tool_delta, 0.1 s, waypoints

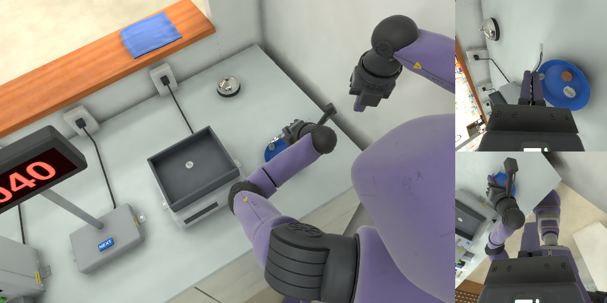R 191 531 411, -7 99 8, 97 8 -22, 0. L 57 744 506, -37 68 63, 44 73 -52, 2. Camera 827, -13 85 52, 99 15 0

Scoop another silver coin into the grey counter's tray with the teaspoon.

R500501499 L499493505484502496498
